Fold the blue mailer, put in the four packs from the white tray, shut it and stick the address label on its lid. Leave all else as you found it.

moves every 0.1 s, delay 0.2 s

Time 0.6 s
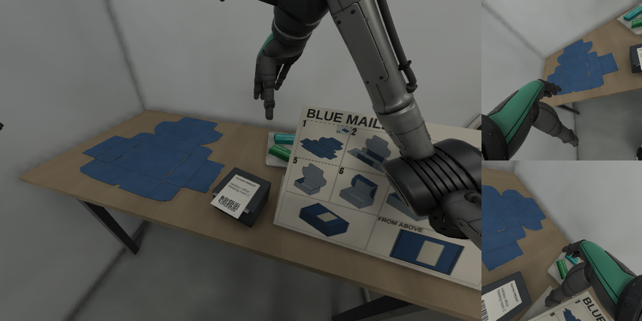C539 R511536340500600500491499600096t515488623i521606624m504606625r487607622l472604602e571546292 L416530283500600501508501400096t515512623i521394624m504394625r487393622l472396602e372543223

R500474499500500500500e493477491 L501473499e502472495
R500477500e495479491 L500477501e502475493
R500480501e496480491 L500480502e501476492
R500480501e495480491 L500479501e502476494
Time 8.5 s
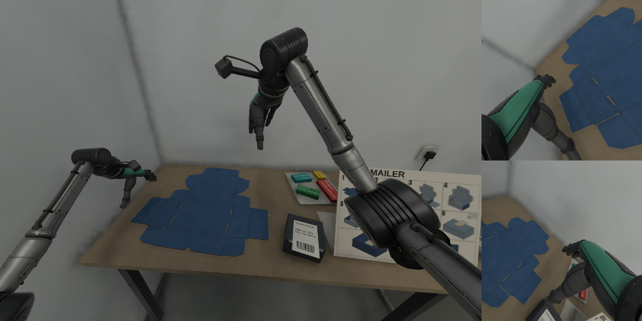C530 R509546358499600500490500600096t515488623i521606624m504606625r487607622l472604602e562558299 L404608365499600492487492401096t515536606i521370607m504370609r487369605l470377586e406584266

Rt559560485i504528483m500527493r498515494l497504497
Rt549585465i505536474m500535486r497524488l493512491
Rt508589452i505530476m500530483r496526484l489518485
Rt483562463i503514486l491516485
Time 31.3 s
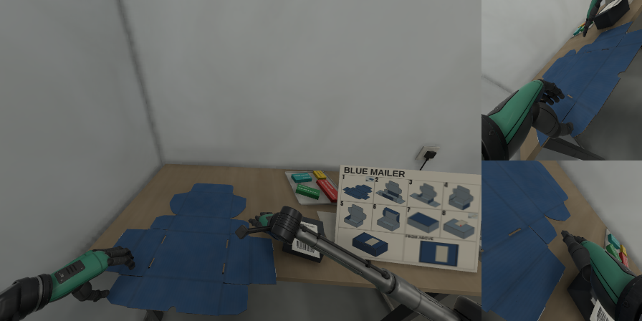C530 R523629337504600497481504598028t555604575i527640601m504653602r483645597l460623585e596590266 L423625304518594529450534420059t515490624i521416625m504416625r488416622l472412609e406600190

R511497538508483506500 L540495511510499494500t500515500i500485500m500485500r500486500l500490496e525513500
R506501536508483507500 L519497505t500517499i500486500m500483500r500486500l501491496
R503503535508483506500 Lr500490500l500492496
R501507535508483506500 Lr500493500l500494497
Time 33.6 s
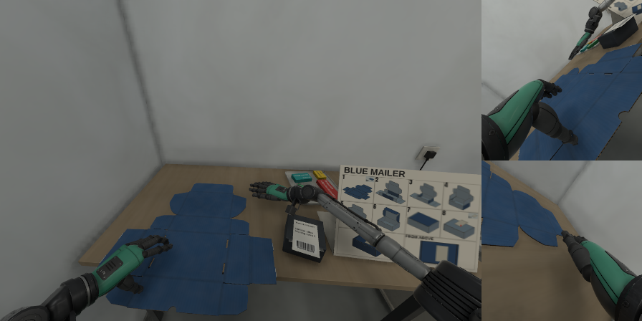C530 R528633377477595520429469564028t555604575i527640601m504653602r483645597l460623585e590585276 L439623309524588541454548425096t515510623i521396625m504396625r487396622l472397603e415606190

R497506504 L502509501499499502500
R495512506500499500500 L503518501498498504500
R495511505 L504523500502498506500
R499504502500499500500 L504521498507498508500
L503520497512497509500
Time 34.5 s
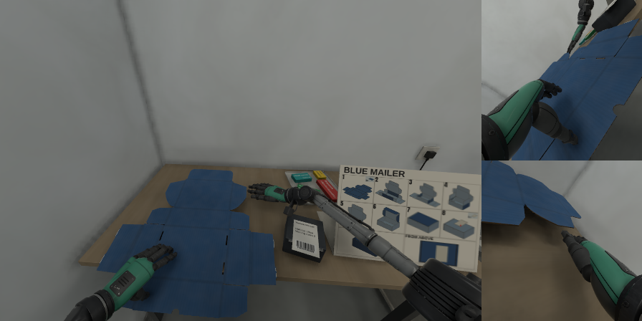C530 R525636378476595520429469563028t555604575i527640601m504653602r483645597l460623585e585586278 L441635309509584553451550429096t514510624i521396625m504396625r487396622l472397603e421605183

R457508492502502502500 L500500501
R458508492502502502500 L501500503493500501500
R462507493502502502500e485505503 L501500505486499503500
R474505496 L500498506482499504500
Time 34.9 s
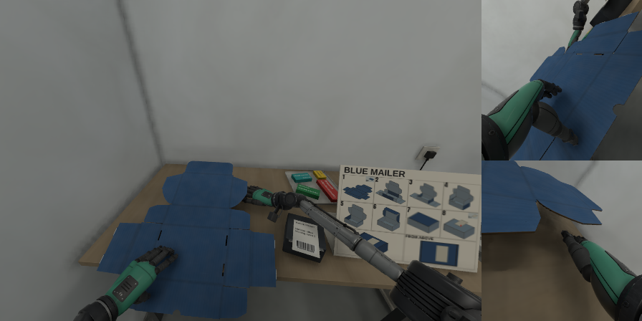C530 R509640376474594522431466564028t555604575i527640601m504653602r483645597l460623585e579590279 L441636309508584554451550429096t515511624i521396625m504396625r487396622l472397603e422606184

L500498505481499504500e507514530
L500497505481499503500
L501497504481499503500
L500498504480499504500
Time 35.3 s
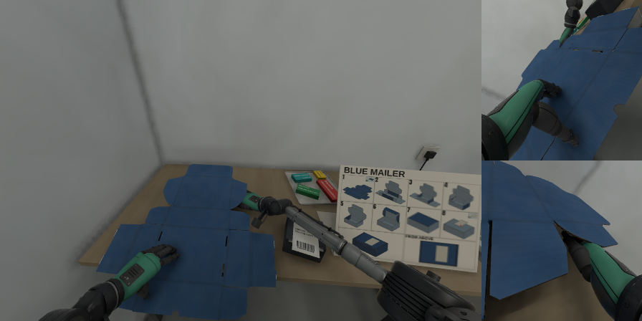C530 R501642374474593524432464564028t555604575i527640601m504653602r483645597l460623585e576590279 L441636310503595532450529419096t515511623i521396625m504396625r487396622l472397603e425611196

L500499505480499504500
L500500505480500504500
L500502504480500504500
L499508502484500503500
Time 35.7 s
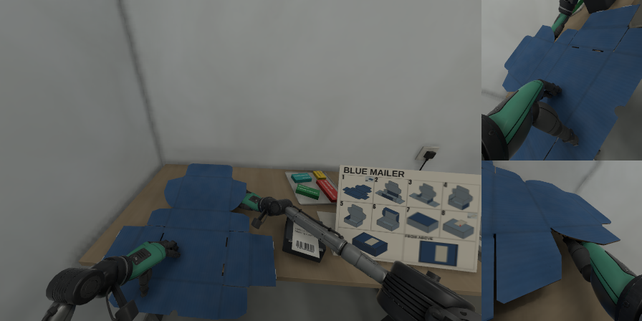C530 R501642374474593524432464564028t555604575i527640601m504653602r483645597l460623585e576591280 L441633312498600508450506414096t515511623i521396625m505396624r487396622l472397603e422614211

L499513501489500503500m499499502
L499514499493500502500
L499512498
hold
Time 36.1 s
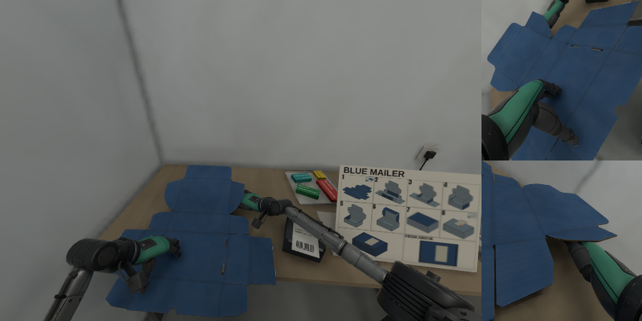C530 R501642375474593524432464564028t555604575i527640601m504653602r483645597l460623585e576591280 L441633313495600493450492414096t515511623i521396625m504396624r487396622l472397603e420613219

Rt501500499
Lm499499503
R494495496500496500500 L499513498
R485486489500489500500 L499515498
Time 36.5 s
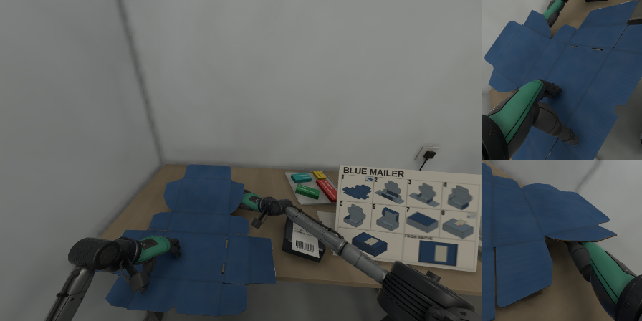C530 R501642375473593524432464564028t555604575i527640601m504653602r483645597l460623585e576591280 L441633313495600494450492414096t516511624i521396625m504396624r487396622l472397603e420613219

R479479481500484500500 L499516497
R479475477500482500500
R484477474500482500500 Lm499498502
R488478473500482499500 Lm499498502
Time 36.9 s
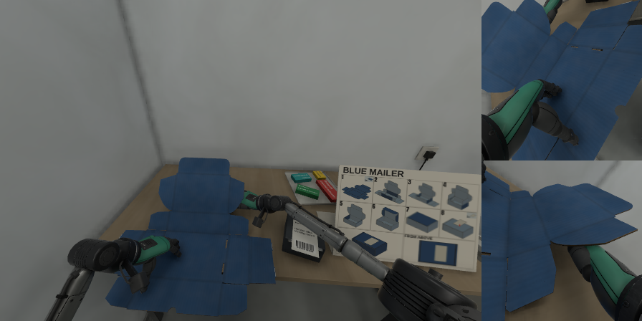C530 R494635368469593519422463551027t554604574i527640601m504653602r483645597l460623585e577589281 L441633313495600495450493413096t516511624i521396625m504396625r487396622l472397603e420613219

R490483470499482499500t503500499
R490486469499482499500
R492492474499486499500t503499499 Lm499498503
Rt503499500
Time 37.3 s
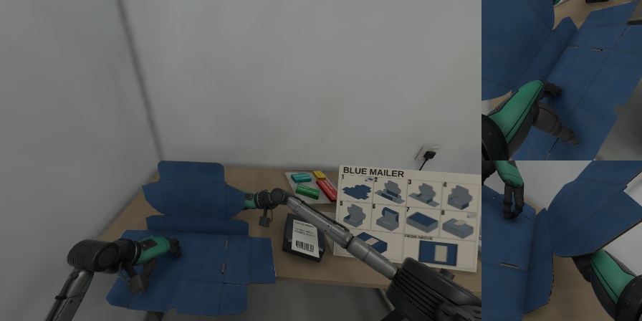C530 R490627356466593511412464530027t555605574i527640601m504653602r483645597l460623585e580588280 L441633313496600495450494414096t516511624i521396625m504396625r487396622l472397603e420613218

R501503505500502500500
R505507522500510501500
R508512531500515501500t503498500i500503496
R509515532500516500500t503498500
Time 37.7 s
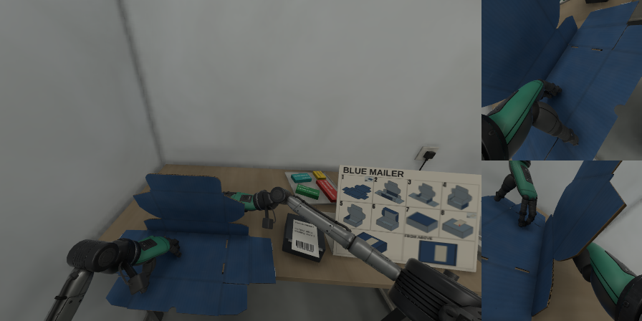C530 R490627355466593511412464530028t556604574i527640601m504653602r483645597l460623585e580588280 L441633313496600495450494413096t516511624i521396625m504396626r487396622l472397603e420613219

R508518528500515500500t502499501
R507520523500515500500t502499501 Lm498497501
R505523519501514500500t502499501e495503499 L498510499t500499500m499499500
R504525517501514500500t499500500e495504499 L497500499
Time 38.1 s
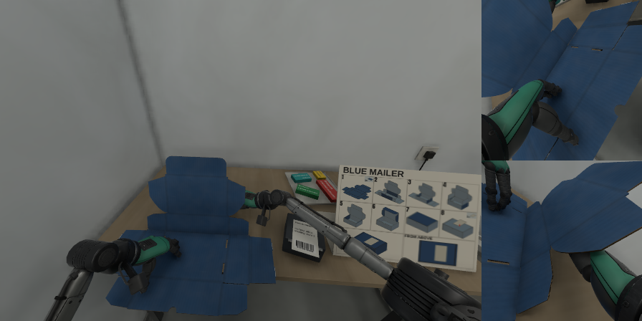C530 R493633366468593517420464547029t558603574i526640601m504653602r483645597l460623585e577589281 L441633313496600496450494413096t516511624i521396625m504396626r487396622l472397603e420613218

R503521513501511500500t498501500 L489492506494499501500t499497501i500504501m500504500r500504500l500503502
R502512507 L475488516498498500500t499497500
Rt498501500 L463488525501497499500t499493501i500506501m501509500r500504500l500503502e491494522
L455492529503497498500i500504500m500505500r500504500l500503501e491493522
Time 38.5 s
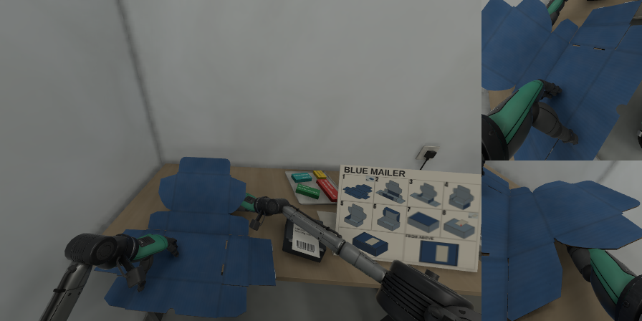C530 R495640370470593522427463558029t557603575i526640601m504653602r483645597l460623585e576590279 L437630314496600491451490413095t515508624i521399626m504398625r487399622l472399604e419612222

R500500499 L453496529504496497500t500495500i500503499m500505500r500504500l500503502
L453498527503494495500t500496500i500502499m500505500r500504500l500505502
L456500522502493492500t500496500i500503500r500504500l500504502
L458501517501491488500t500496500i500505500m500505500r500504500l500502501
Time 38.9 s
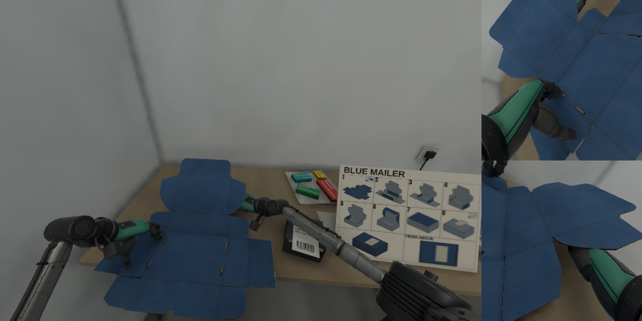C530 R495640370471593523427463558028t556604575i526640601m504653602r483645597l460623585e576591279 L419628326501600495456496410082t515501625i521404625m504404625r488403622l472404607e415610231

L462503513500491486500t500495501m500501500r500505500l500502501
L465505511499491486500t501483501i500509501m500504500
L474510508499493489500t500499500i500501500m500501500
L486515504499495494500t501490500i500506501m500504500
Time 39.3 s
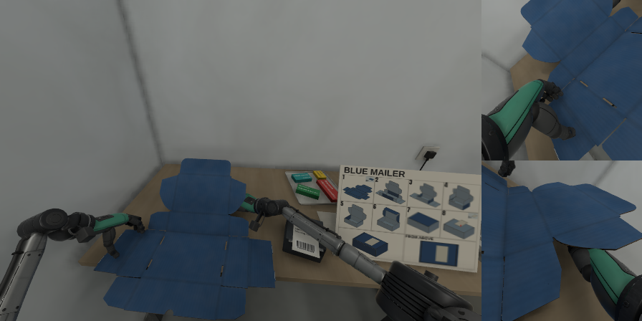C530 R495640370471593523427463558028t556604575i526640601m504653602r483645597l460623585e576591279 L404629332519598496467502406070t515494625i521410626m504408625r488408622l472407608e411607237

L496519501500498498500t500508499i500497500m500499500
L500520500m500499500
L500518499i500496499m500498500
L501519498t498508499
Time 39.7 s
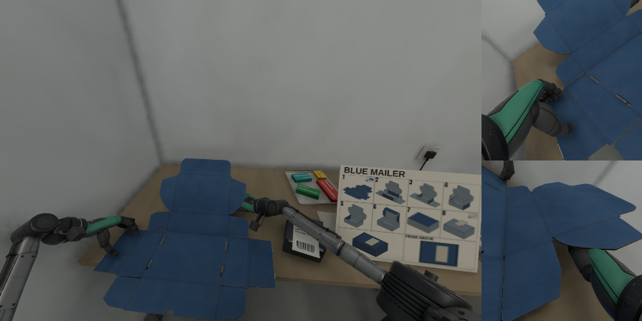C530 R495640371471593523427463558028t556604575i526640601m504653602r483645597l460623585e576591280 L400634334525597497471505404065t516491625i521411626m504410625r488410622l472408608e411606238

Lt498508499r499499500
Lt497509499m499498500
Lt497510499r499498500
Lt497510500
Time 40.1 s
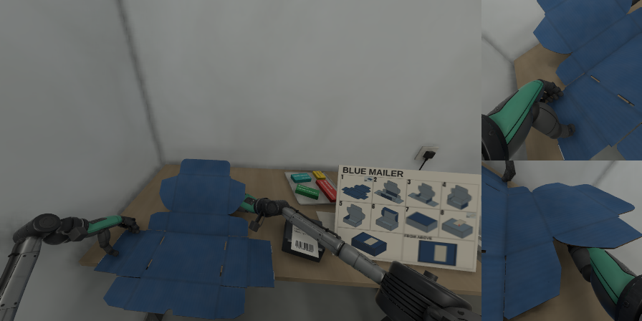C530 R495640371470593523427463558028t556604575i526640601m504653602r483645597l460623585e575591280 L399634334524597498471505404067t517492624i521409625m505411625r488410621l472408608e411606239

Lt496511500m499497501
R498501503 Lt496512500r498497500
R498502504 Lt496513499
Lt495514499m499496501
R498501502
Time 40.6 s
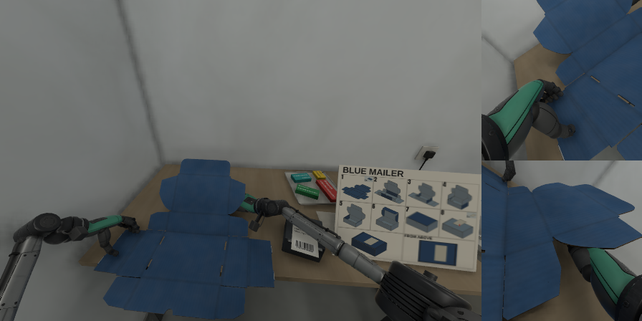C530 R494640371470593523427463558028t556604575i526640601m504653602r483645597l460623585e575591280 L399634335524597497471504404068t516493624i521409625m504411625r487409621l472408608e410606239

Lt495515498
Lt495516498m499495501
Lr500499501
R496493495500496499500 Lt494516498m499494501
R493480486500490499500 Lr501499501
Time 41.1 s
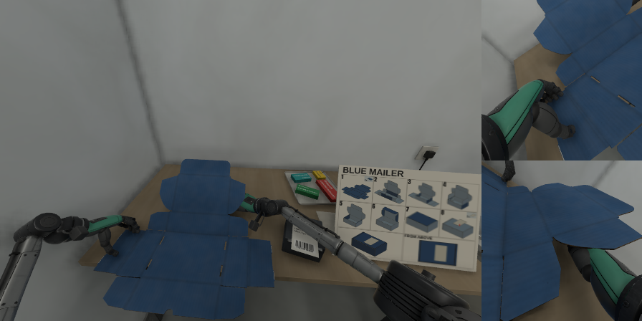C530 R494640371470593523427463558028t556604575i526640601m504653602r483645597l460623585e574591280 L399634335524597497471504404068t516494625i521409625m504411625r487408621l472408608e410606239

R491472477499485499500 Lt494517497m500494501
R490473473499483499500
R489479469499483499500
R489485466500483500500 Lt496508499i500501500m500498500r500500499
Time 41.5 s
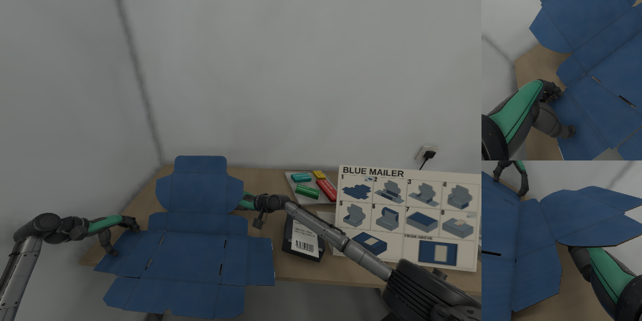C530 R492631363468593517418464544028t555604575i526640601m504653602r483645597l460623585e579589280 L399634335524597498472505404073t516497624i521409625m504409625r488408622l472408608e411606239

R489495464500486499500 Lt498497500i500504500m500501500
R491505464501491499500 Lt499489501i500507501m500503500
R494517467502497499500 Lt500486500i500507500m500505500r500501500
R498528472504500499500t503499499 Lt499489500i500503500
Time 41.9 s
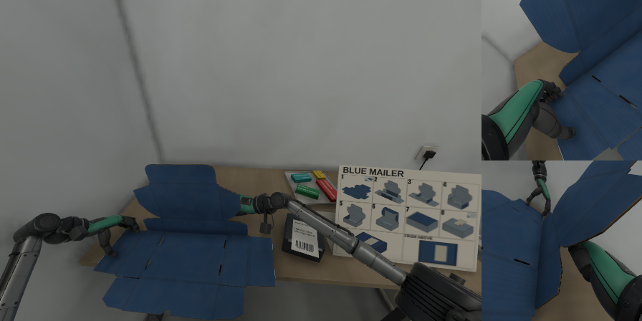C530 R488628348466593512411464528027t553605575i526640601m504653602r483645597l460623585e583589277 L399634334524597497471504404071t516496624i521413625m505408625r488408621l472408608e410606239

R500531480504501499500t504499499e510507485 Lt499493500i500499500m499505500
R500528488503502498500t505498500 Lt498496500i500496500m499504500
R500519495 Lt498498501i500496500m499503501
R499511499t505498501 Lt498499501i500497500
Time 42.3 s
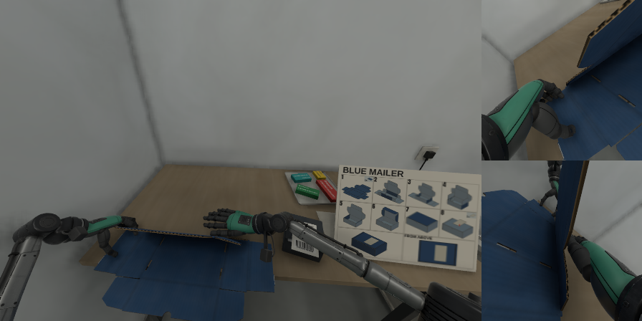C530 R488638340467593517411463528027t553605573i526640601m504653602r483645597l460623585e588592271 L399634334524597497471504404068t517494624i521415626m505408624r488407621l472408608e410606239

Lt498500501i500498500
Rt505497502 Lt498500500i500498500
hold
Lt498500500
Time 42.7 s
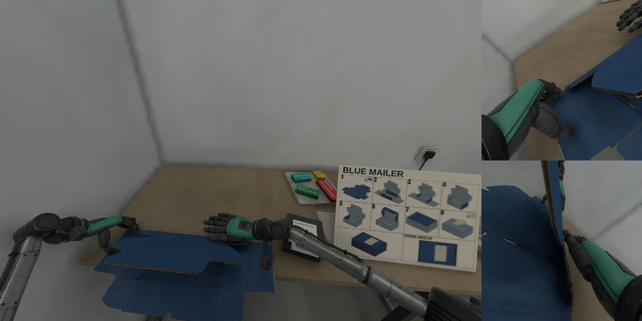C530 R488640339467593517411463528027t555605573i526640601m504653602r483645597l460623585e588593271 L399634334524597497471504404070t517495625i521412626m505409625r488408621l472408608e410606239

R499495504500499499500t505496503
R499482509498498500500 Lt498500500
R499473516497497500500 Lm499501501
R498473521497497500500 Lt498501500
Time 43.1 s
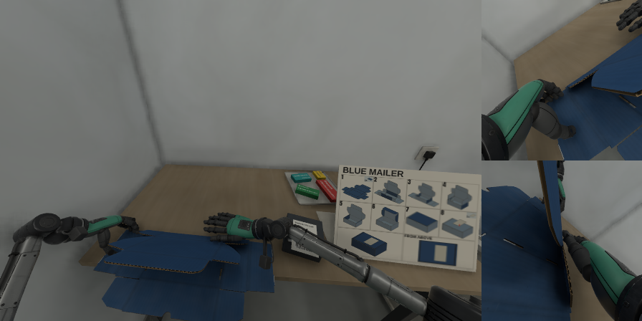C530 R488637340467593516411464528029t557603575i526640601m504653602r483645597l460623585e588592272 L399634334524597497471504404070t517495624i521411626m505409625r488408621l472408608e410606239

R498479523497498500500 L501518497
R499485525497500501500
R500491525498502501500t502500499i500503496
R500496522499504500500t501500499
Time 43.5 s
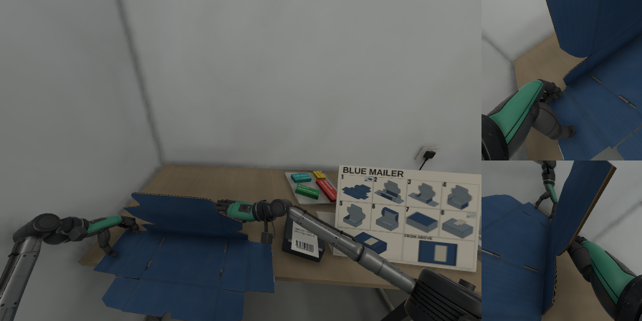C530 R489628348466593511411464527030t559602576i526640601m504653602r483645597l460623585e584589278 L399634334524597497471504404070t517495624i521411626m505409625r488409621l472408608e411606239

R501500519500505500500t500501499
R502503517500506500500t498502499
R503505515500506500500
R503505514500506500500t497502499
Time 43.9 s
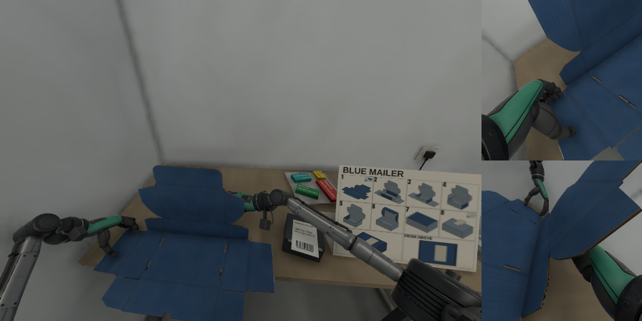C530 R489627355466593512413464533030t559602575i526641601m504653602r483645597l460623585e581588280 L399634334524597497471504404070t517495624i521411626m505409625r488409621l472408608e410606239

R503507514500507500500t497501500
R502508514500507500500t496501500
R502509513500507500500t499500500
R503511513500508500500 Li500499500
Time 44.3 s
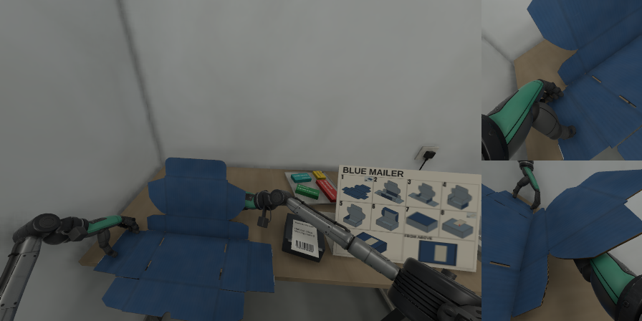C530 R491629361467593515416464541028t555604574i526641601m504653602r483645597l460623585e580588280 L399634334524597497471504404071t517495624i521411626m505409625r488409621l472408608e410606239

R516507508499508499500
R535499499498506496500 Lt498502501i500498500m499500501r500499500l500499500
R550492493497505495500e540486486 L501511497t498503501i500498500m499499501l500498499
R554491491497505494500 L501500498t498501500i500500499m499500500r499501500l500501500
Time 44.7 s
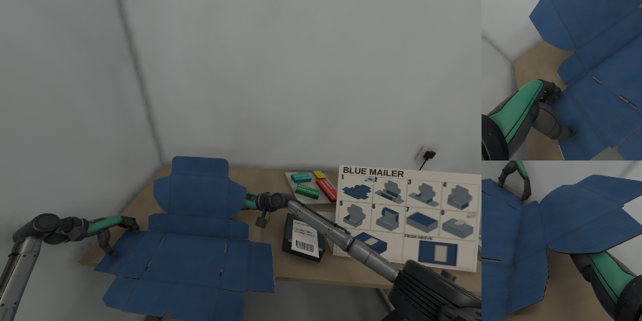C530 R499631363470594517420466549028t555604574i526641600m504653602r483645597l460623585e584588278 L399634334524597497471505404071t517495624i521410626m505409625r488409621l472408608e411606239

R550491487496505494500 L503488497500503500500t498507500i500496500m499496501r499497500l500496498
R545490481496505495500 L506476495501506503500t499505499i500499500m499498500r500499500l500497499
R535490470496507496500 L510468491503510506500t499508500i500493500m500494500r500493500l499491497
R524491460497508496500 L513469488504513508500t500502500i500498500m500499500r500498500l499495498e496498498
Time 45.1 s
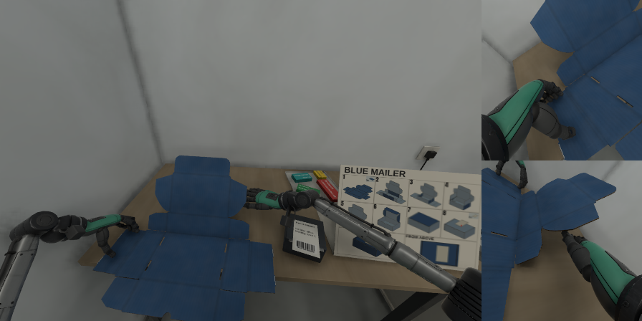C530 R520627357478596515422474556028t555604574i526641600m504653602r483645597l460623585e600581270 L401630332523597496467504406079t515500625i521406625m504406626r487407621l473408608e410605237

R512492452497509497500 L514470486504515509500t500506500i500493500m500494500r500493500l499493497
R505493447497510497500 L515470487503516509500t500503500i500497500m500498500r500498500l500497499
R500492444497510498500 L515470487503516509500t500506499i500494500m500493500r500493500l500493497
R499490443497510498500 L515469486503516509500t500504499i500496499m500494500r500494500
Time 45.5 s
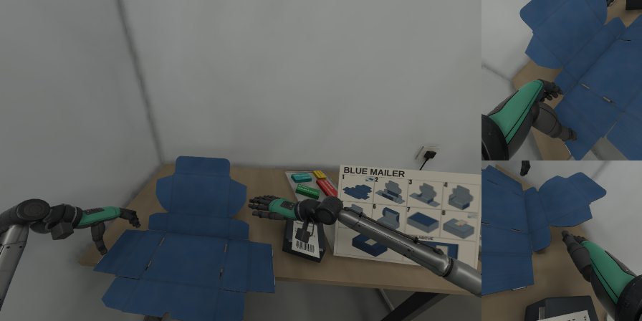C530 R527623340484598514429479567028t555604574i526641600m504653602r483645597l460623585e612574259 L406617328510599498449503414090t515506625i521400626m504401625r487401621l472401605e408605237

R499492456497508498500 L511476489502512506500m500495500
R499496478 L506488494501506503500r500498500
R499500495
hold
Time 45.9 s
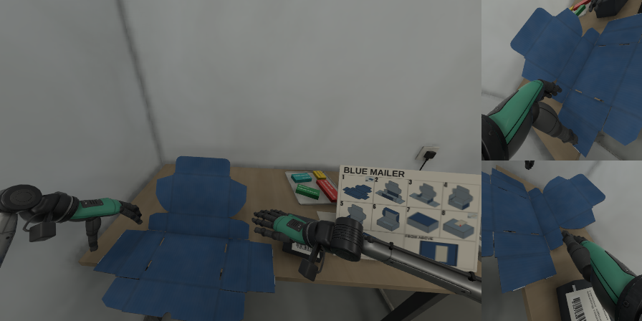C530 R527620323488598513436482575028t555604574i526641600m504653602r483645597l460623585e618569251 L410608324500600501436501423096t515510624i521396625m504396625r487395621l473399604e405603237

hold
hold
hold
R501500499
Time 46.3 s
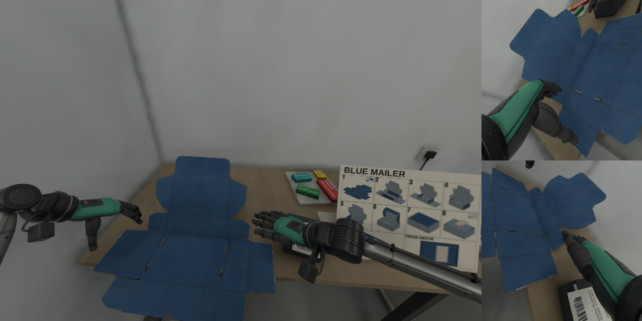C530 R527620323488598513436483575028t555604574i526641600m504653602r483645597l460623585e618569251 L410608324500600501436501423096t515510624i521396625m504396625r487395621l473399604e405603237

R501500498
R501500497 L501500500
hold
hold
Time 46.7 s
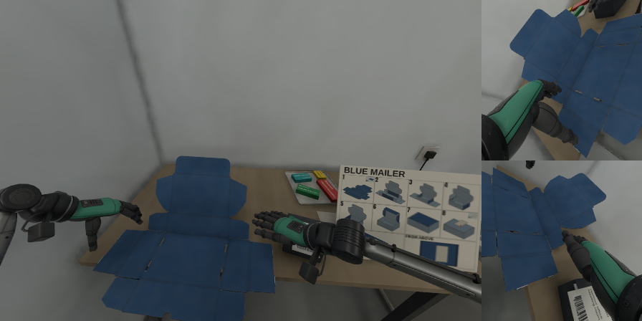C530 R527620322488598513436483575028t555604574i526641600m504653602r483645597l460623585e619568251 L410608324501600500436501423096t515510624i521396625m504396625r487395621l473399604e405603237

R500500500
hold
B496499497
B484498490
B468496481
B454494473
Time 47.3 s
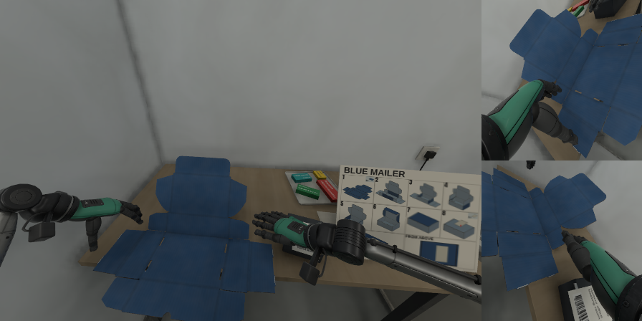C530 R527620322488599512436483575028t555604574i526641600m504653602r483645597l460623585e619568248 L410608324501600500436501423096t515510624i521396625m504396625r487395621l473399604e406603235

B448493469
B451493471
B462495477
B479497487
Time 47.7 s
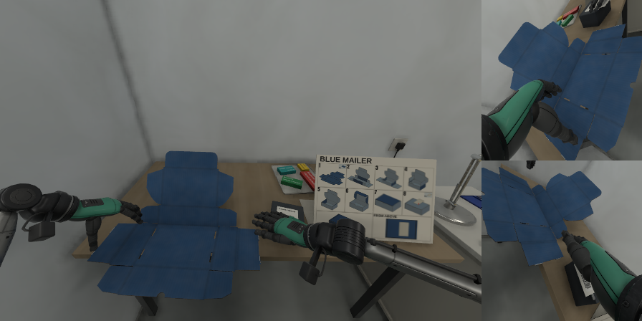C530 R527620322488598513436483575028t555604574i526641600m504653602r483645597l460623585e619569248 L410607324500600501436501423096t515510624i521396625m504396625r487395621l473399604e405603237

hold
hold
R500501503
hold
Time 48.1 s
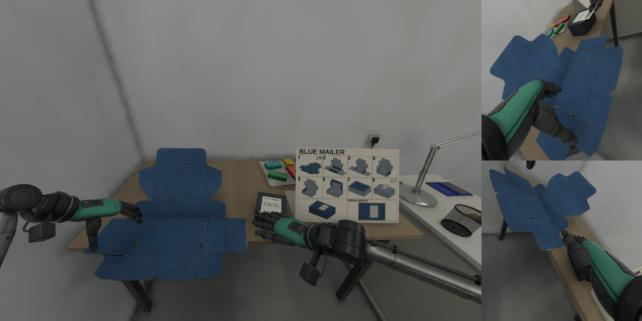C530 R527620322488598513436483575028t555604574i526641600m504653602r483645597l460623585e619569251 L410608324500600501436501423096t515510624i521396625m504396625r487395621l473399604e405603237

hold
hold
hold
hold
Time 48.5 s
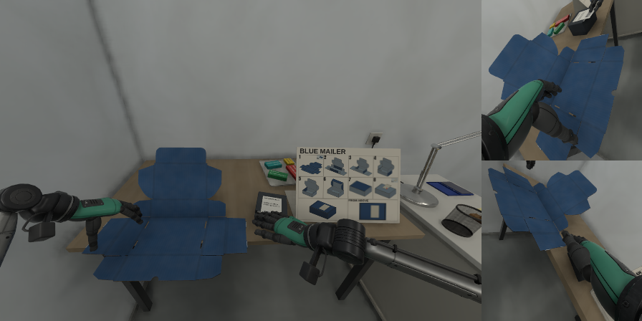C530 R527620322488598513436483575028t555604574i526641600m504653602r483645597l460623585e618568251 L410608324500600501436501423096t515510624i521396625m504396625r487395621l473399604e405603237

hold
hold
R482504485500501500500 L504500507501507500500
R463509470500503500500 L509502516502515501500
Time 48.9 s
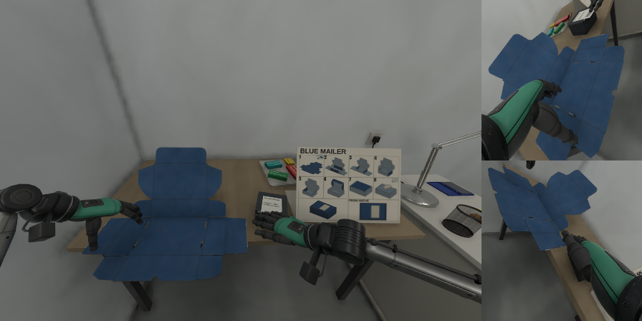C530 R527620322488599512436483575028t555604574i526641600m504653602r483645597l460623585e619568251 L410608324500600500436501423096t515510624i521396625m504396625r487395621l473399604e405603237

R450512461500504500500 L511502521503520501500
R450512463500504500500 L511503521503520501500
R451511464500504500500 L511503521503519501500
R453511464500504500500 L512503521502519501500
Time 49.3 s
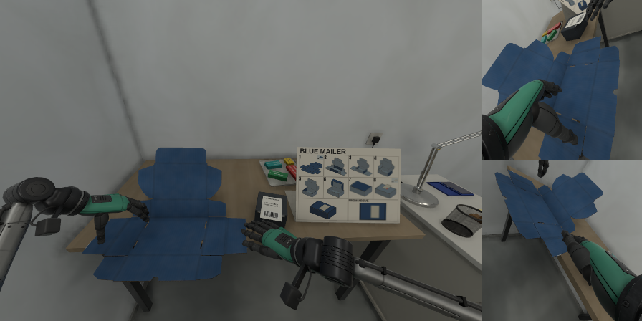C530 R513624311489599513439483577028t555604574i526641600m504653602r483645597l460623585e610584252 L414609330500600503422502438096t515510624i521396625m504396625r487395621l473399604e404599245

R454511464501504500500 L512502521503519501500
R454511464501504500500e455538494 L512503521503519501500
R453511463500504500500e453534493 L512503520503519501500
R453511462500504500500 L511505520503519501500
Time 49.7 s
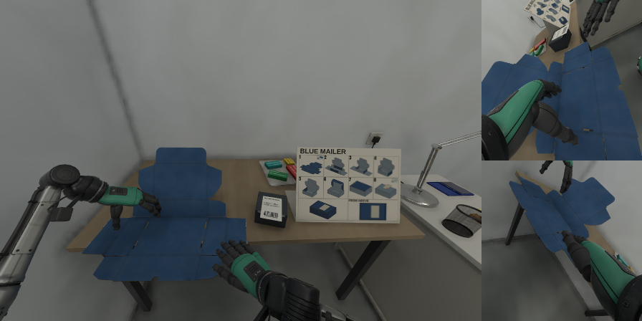C530 R494628297489598514443483581028t555604574i526641600m504653602r483645597l460623585e593601250 L418610339499600506408502461096t515510624i521396625m504396625r487395621l473399604e406594255

R452512463500503500500 L509512517502516501500
R452515468500503500500 L507522512502512501500
R451521480 L505535507501507500500
R453529492500501500500e457509498 L504545503501504500500
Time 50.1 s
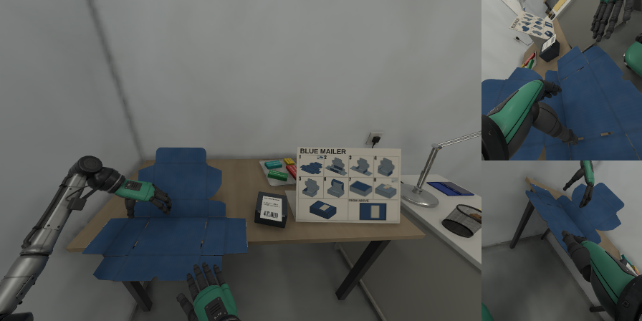C530 R475633282490598514448483584028t555604574i526641600m504653602r483645597l460623585e573612245 L422614347500600509401501484096t515510624i521396625m504396625r487395621l473399604e409589263

R465537502e472504502 L501546501
R480541509e487501502 L500539500
R493533518e497499505 L500530500
R498516526e499498511 L501523499
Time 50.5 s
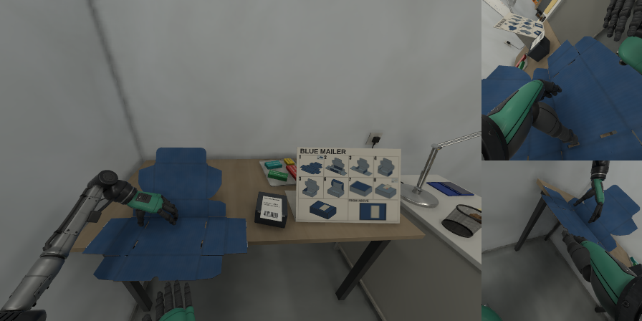C530 R459646279491599514449483585028t555604574i526641600m504653602r483645597l460623585e560615244 L424630348500600510401502489096t515510624i521396625m504396625r487395621l473399604e411591262

R496494522e494498512 L500515499
R491478512499500500500e488499510 L500515499
R491468510498500499500r499501499
R494464513i501503496 Lt501498501i500499500
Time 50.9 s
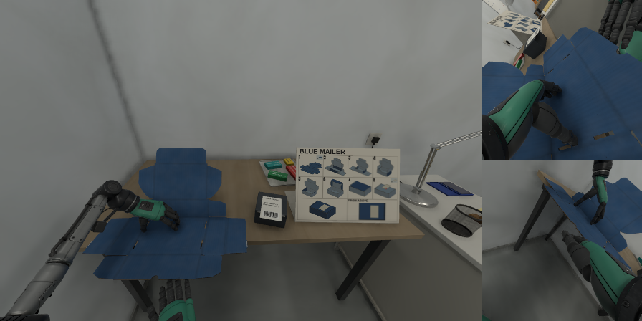C530 R456650287491599514449483584029t555604574i526641600m504653602r483644599l460623585e557614249 L424635349501599512401502489096t514512623i521397625m504397624r487395621l473399604e411592263

R498465519498500499500r500503497 Lt502498501m500498502
R499467525498499498500
R500472531497499497500l499502497 Lt502497501i500499499
R500478535496500497500i500503496r499504494l499502497 Lm500498501
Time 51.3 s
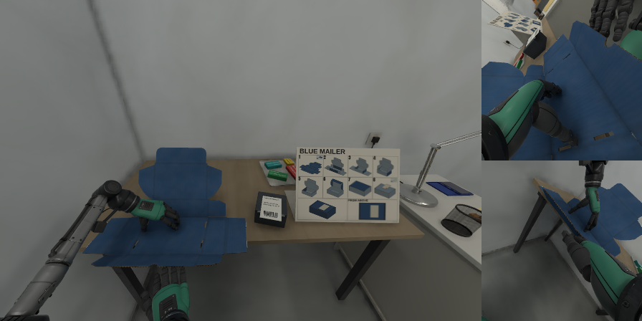C530 R455637291492599511449487585029t555604574i527642600m504653602r483642601l461621587e553613253 L424635349501599512401503489096t514512623i521396625m504397625r487395621l473399604e411592263

R500486538495500497500r499508490 Lm500497501
R500495539494500496500r498507491l500500501e489488522 Li500500501
R500504536494500496500m500502497 Lt502497501
R500509530494501496500m500501499r497505493 Li500497499m501499501
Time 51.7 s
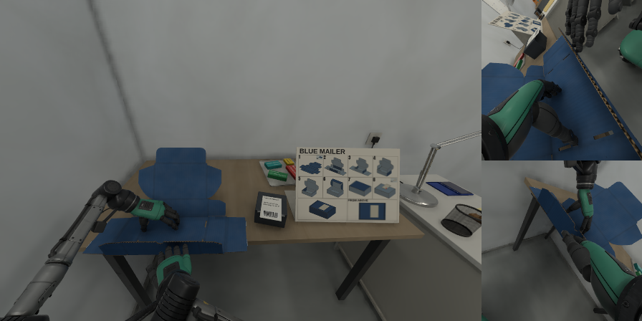C530 R455630303497600504448495585028t555604574i527642599m504653603r484642600l460624584e547609261 L424635349501599512401503489096t514511623i521396624m503396625r487395621l473399604e411592263

R500509519l500500499 Lt501490503i500501500m501502501
R500505509498500499500r500499502l500501498 Lt501481504i500507502m501505501
Rr501498504 Lt501480504
Rm497503497r501497504l500501499 Lt501481504i500508503
